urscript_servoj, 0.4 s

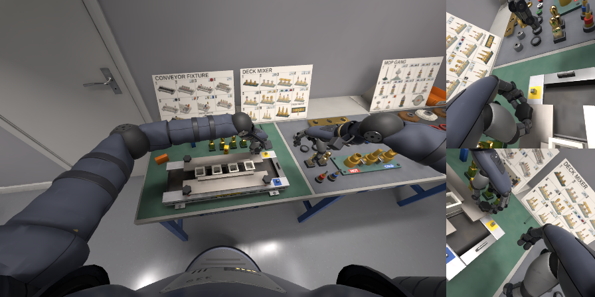R joints 89 82 -95 121 76 -49 19, 476 -309 171, 0 0 -100, 90 43 0, 68, tips 15 5 124, 23 89 125, 7 88 126, -10 40 66, -21 39 60. L joints 76 7 -89 83 58 -55 32, 536 -143 101, -1 0 -100, -64 77 1, 26, tips 15 -30 124, 24 -72 125, 6 -70 125, -10 -40 64, -21 -40 57. Torso joints 699. Base. Head 0 50. Camera 127 0 603, 64 0 -77, 0 -100 0
servoj([1.5614, 1.4266, -1.6628, 2.1166, 1.3177, -0.8616, 0.3327]) # right
rq_move(73) # right
set_thumb([0.015, 0.005, 0.124]) # right
set_index([0.023, 0.089, 0.125]) # right
set_middle([0.007, 0.088, 0.126]) # right
set_ring([-0.010, 0.040, 0.066]) # right
set_little([-0.021, 0.039, 0.060]) # right
servoj([1.3206, 0.1143, -1.5515, 1.4437, 1.0049, -0.9675, 0.5669]) # left
rq_move(186) # left
set_thumb([0.015, -0.030, 0.124]) # left
set_index([0.024, -0.072, 0.125]) # left
set_middle([0.006, -0.070, 0.125]) # left
set_ring([-0.010, -0.040, 0.064]) # left
set_little([-0.021, -0.040, 0.057]) # left
set_torso([0.699])
set_base([0.000, 0.000, 0.0000])
set_head([-0.0003, 0.8738])

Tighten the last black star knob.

servoj([1.5615, 1.4289, -1.6626, 2.1184, 1.3179, -0.8610, 0.3321]) # right
rq_move(74) # right
set_middle([0.006, 0.089, 0.125]) # right
servoj([1.3186, 0.1169, -1.5238, 1.3478, 1.2966, -0.8978, 0.0509]) # left
rq_move(228) # left
set_thumb([0.018, -0.055, 0.115]) # left
set_index([0.022, -0.059, 0.122]) # left
set_middle([0.006, -0.058, 0.121]) # left
set_ring([-0.010, -0.040, 0.059]) # left
set_little([-0.021, -0.040, 0.054]) # left
set_base([0.000, 0.000, 0.0004])
